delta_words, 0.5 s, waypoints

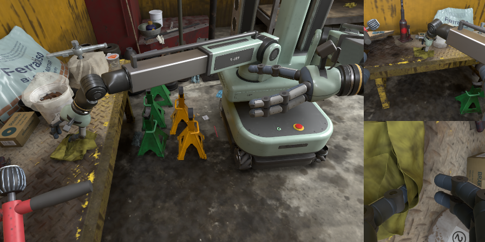R -430 531 516, -65 76 -5, -76 -65 5, 24, tips 0 -21 146, 12 20 147, -12 19 147. L 147 265 388, -96 18 20, 20 0 98, 126, tips 0 75 145, 12 -74 147, -12 -74 147. Camera 1024, -3 68 73, 100 4 0

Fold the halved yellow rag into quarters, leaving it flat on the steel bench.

R right 27 up 43 near 2 tipnear 5 cw 7 tipright 1 open 1t500500500i500500500m500500500 L right 0
